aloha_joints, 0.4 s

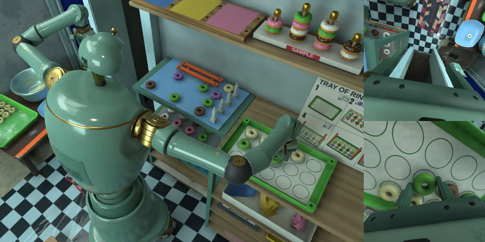R joints 70 93 -63 85 123 -100 -15, 399 -623 40, 0 0 -100, -62 79 0, 53. L joints 140 84 -110 117 148 -130 80, 407 420 169, 0 0 -100, 1 100 0, 110. Torso joints 219. Base. Camera -355 -700 1105, 51 38 -77, 56 -83 -3
[2.450, 1.470, -1.911, 2.036, 2.588, -2.272, 1.394, 1.00, 1.214, 1.623, -1.101, 1.481, 2.148, -1.746, -0.265, 0.49, 0.219, 0.000, 0.000, 0.000]

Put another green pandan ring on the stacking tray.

[2.451, 1.470, -1.911, 2.036, 2.588, -2.272, 1.395, 1.00, 1.193, 1.614, -1.121, 1.480, 2.124, -1.688, -0.284, 0.43, 0.219, 0.000, 0.000, 0.000]
